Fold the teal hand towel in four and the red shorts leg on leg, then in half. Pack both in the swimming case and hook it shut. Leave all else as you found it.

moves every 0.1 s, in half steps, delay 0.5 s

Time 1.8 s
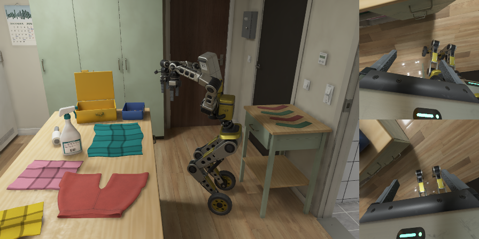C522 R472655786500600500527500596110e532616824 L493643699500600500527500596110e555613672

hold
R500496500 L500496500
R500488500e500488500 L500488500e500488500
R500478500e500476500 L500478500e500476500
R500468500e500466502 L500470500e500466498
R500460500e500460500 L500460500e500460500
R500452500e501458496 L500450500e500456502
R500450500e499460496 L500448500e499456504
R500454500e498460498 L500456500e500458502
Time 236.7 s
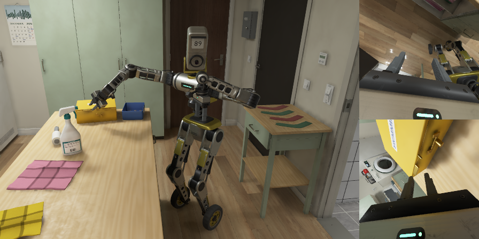C522 R354656683436569535558573463028e414602730 L530635586500600500463500593070e595611592

R514504503503480482500
R513506505504480480500
R513508505504480480500
R513510507503480482500
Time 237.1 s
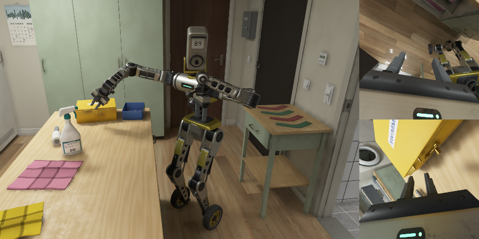C522 R357655683444578526576562478028e414601736 L530635586500600500463500593070e595611592

R515514507503480482500
R515516507502480480500
R513516509502482480500
R513516509503482482503
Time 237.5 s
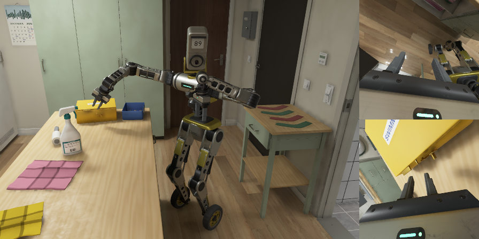C522 R360656684452585520586550492028e413601740 L530635586500600500463500593070e595611592

R513518509503480482500
R513518509504480480500
R512518511504480480500
R512518511503482482500
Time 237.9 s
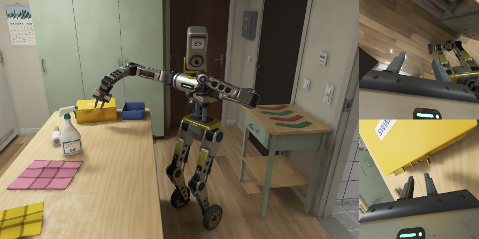C522 R363659685462591515593537507028e413603743 L530635586500600500463500593070e595611592

R507512505500488490500
hold
R500500500500500500500
hold
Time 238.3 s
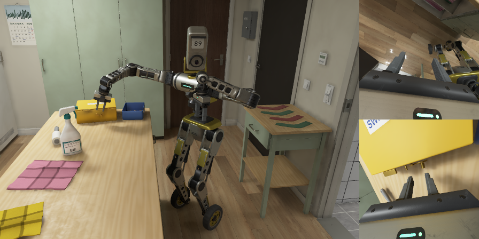C522 R366663687473596513595523522031e413605745 L530635586500600500463500593070e595611592

R500502500500500500497
R497514504
R495524507500500500497
R494528509e500504502
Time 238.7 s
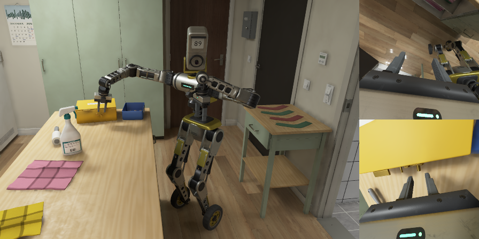C522 R368665688479597511594517529031e413605746 L530635586500600500463500593070e595611592

R495528507
R493526505
R493528505
R495526503
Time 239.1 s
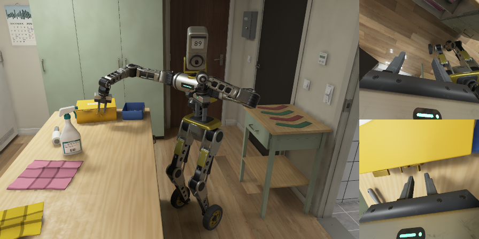C522 R367667689479597511594517529024e413606746 L530635586500600500463500593070e595611592

R495524503
R496514501
hold
hold
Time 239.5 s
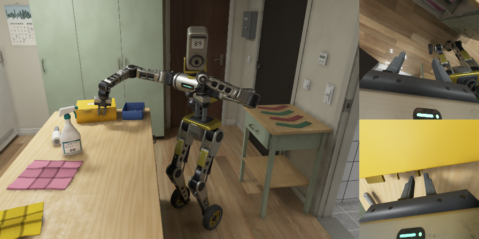C522 R366673690479597512594517529024e412608746 L530635586500600500463500593070e595611592

hold
hold
R500500500500500500497
R500500500500502500496
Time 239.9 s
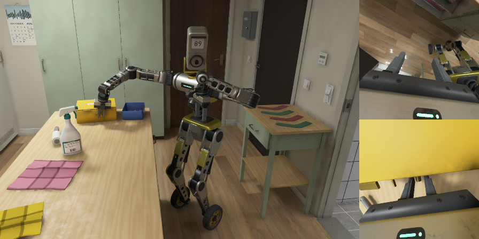C522 R365678691479597512594517529024e412609745 L530635586500600500463500593070e595611592

hold
R502500500500500500497
hold
R500500500500500500497
hold
R500500500500500500497
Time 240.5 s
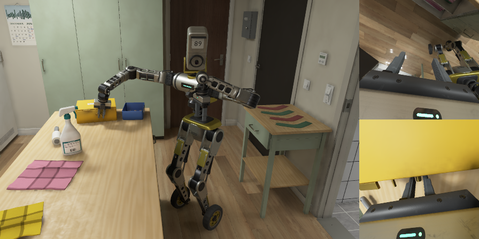C522 R365678691479597512594517528020e412609745 L530635586500600500463500593070e595611592

R500500500
R500500500500500500497
hold
hold
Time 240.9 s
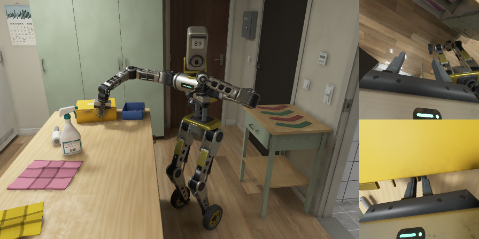C522 R365678691479597512594517528014e412609745 L530635586500600500463500593070e595611592

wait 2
R500496500500500498500
R502492500
R502488500500500498500
R502486500501500496500
R500486500503500496500
R500486500
R498486500500500498500
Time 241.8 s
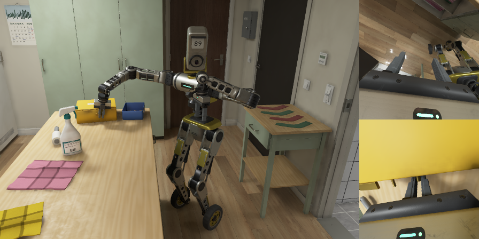C522 R365677691480597512595516528012e412609745 L530635586500600500463500593070e595611592

R498486500501500496500
R496486499501500496500
R496488499
R494488499500500498500
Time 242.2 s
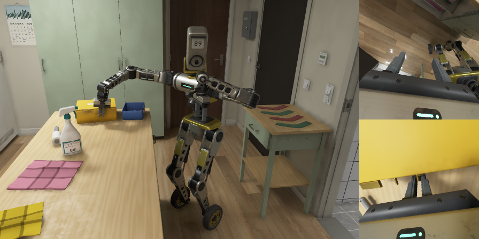C522 R365675691482598513595513528012e412608744 L530635586500600500463500593070e595611592

R494488499
R492488498500500498500
R493490497501500496500
hold
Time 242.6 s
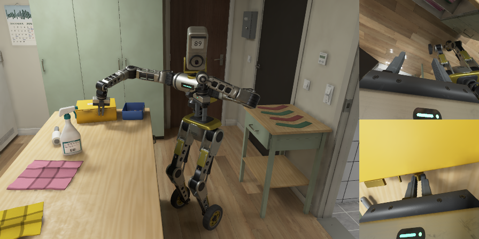C522 R365672691485598514596510527012e412608743 L530635586500600500463500593070e595611592

hold
R498500500
hold
hold
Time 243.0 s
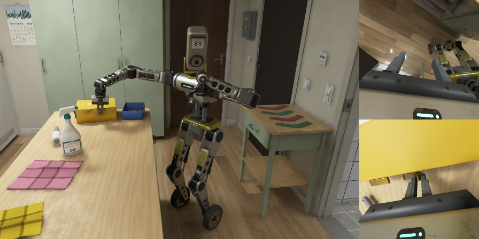C522 R364669690488598514596508527012e412607740 L530635586500600500463500593070e595611592

R494498499
R492496498500500500500
R492496498500500498500
R492496498500500498500
R490496498500500498500
R490498498
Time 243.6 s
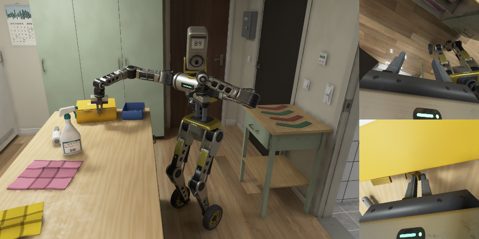C522 R364669690489598515596507527012e412607740 L530635586500600500463500593070e595611592

R492500498502500498500
R492502498
R492502498500500500500
R492502498
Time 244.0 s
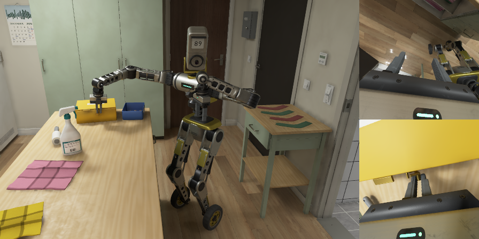C522 R362668690490598515596505527012e412607737 L530635586500600500463500593070e595611592

hold
hold
hold
hold
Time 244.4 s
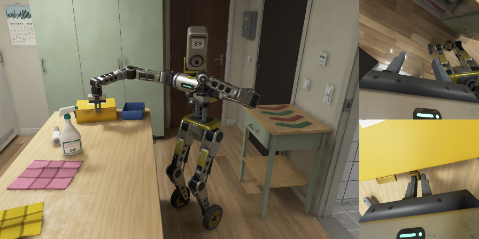C522 R361667690492598516596503526012e412607735 L530635586500600500463500593070e595611592

hold
R498504500500500500508
hold
hold
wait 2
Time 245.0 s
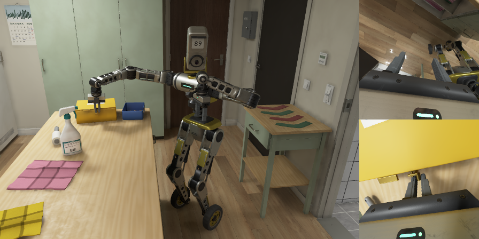C522 R360667689492598516596504526011e412607735 L530635586500600500463500593070e595611592

hold
R498500500
R494500499
R494500499
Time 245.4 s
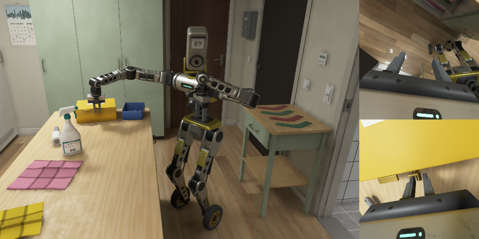C522 R360667689492598516596503526019e412608734 L530635586500600500463500593070e595611592

R494500497
R494500499
R494500499
hold
hold
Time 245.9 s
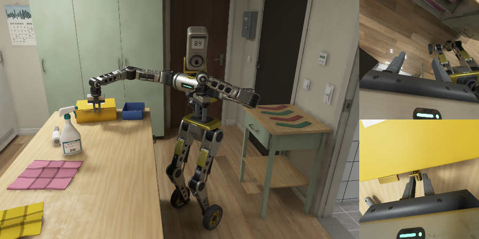C522 R359667689492598516596503526020e412608734 L530635586500600500463500593070e595611592

R502502500
R506502501
R507500493
R507496483500500500503
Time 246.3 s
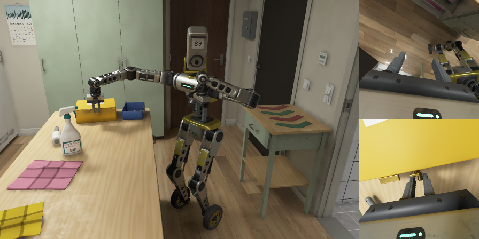C522 R359667689492598516596503526020e412608732 L530635586500600500463500593070e595611592

R507494473
R508494467500500500520
R511492463
R511486463500500500519
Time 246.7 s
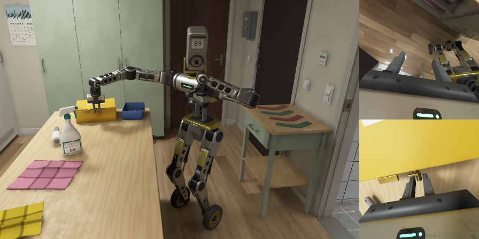C522 R360667689492598516596504526019e412608733 L530635586500600500463501593070e595611592

R512480462
R512478462
R507486477
R502496492
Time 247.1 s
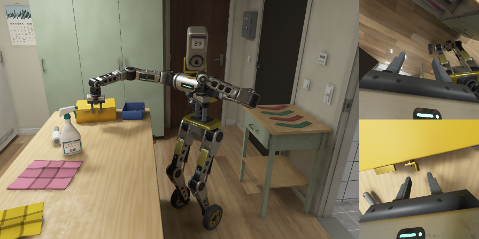C522 R362666682492598516596504526041e413607728 L530635586500600500463501593070e595611592

R500500500
hold
R504496501500500500508
R523482498496500499500
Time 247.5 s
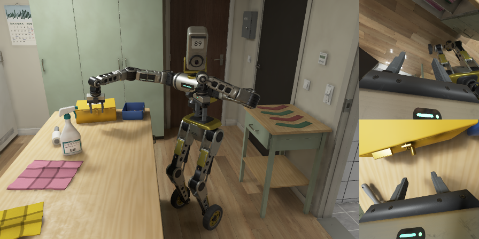C522 R364662674492598516596503526060e414606721 L530636586500600500463500593070e595611592

R544468496494500501510
R554460496492500500500
R554460496492498500508e502470543
R554462496492498498500
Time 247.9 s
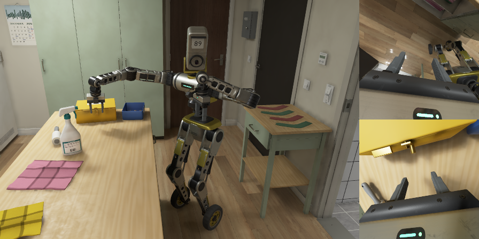C522 R364661674492598516596503526066e414606721 L530635586500600500463500593070e595611592

R554462496492500498508
R554460496492502498500
R554460496492500498508
R554462494494500501500
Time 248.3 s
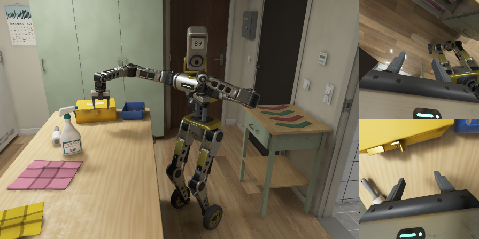C522 R375654674491599510596506527084e414600731 L530635586500600500463500593070e595611592

R554462496494500501508
R554460496492500498500
R550464495492500498500
R531478498
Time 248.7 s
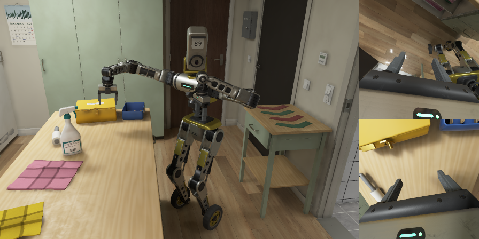C522 R387645673492600504596507526100e415596739 L530635586500600500463500593070e595611592

hold
hold
hold
hold
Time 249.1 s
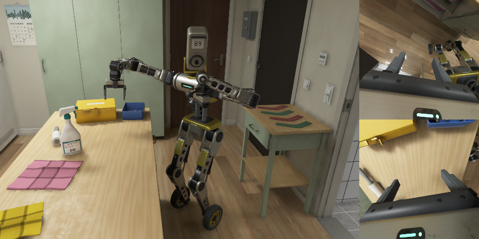C522 R399636672491600498596509526108e416593743 L530635586500600500463500593070e595611592

R500500498
hold
hold
hold
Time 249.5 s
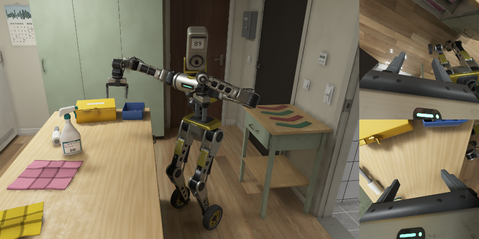C522 R400635672492600498596509526108e416593743 L530635586500600500463500593070e595611592

hold
hold
hold
hold
hold
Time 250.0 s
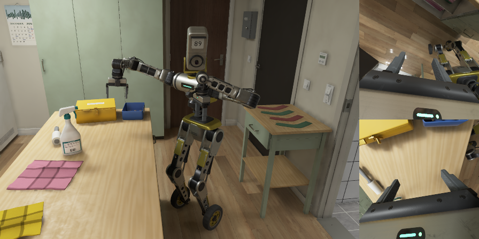C522 R400635672492600498596509526108e416593743 L530635586500600500463500593070e595611592

hold
hold
hold
hold
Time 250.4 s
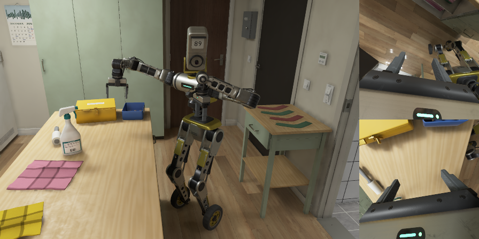C522 R400635672492600498596509526108e416593743 L530635586500600500463500593070e595611592

hold
hold
hold
hold
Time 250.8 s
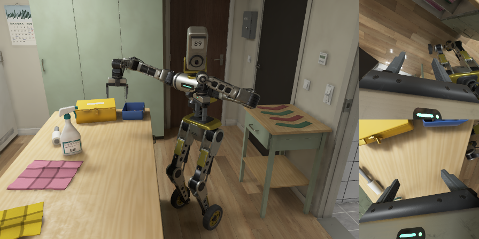C522 R400635672492600498596509526108e416593743 L530635586500600500463500593070e595611592

done
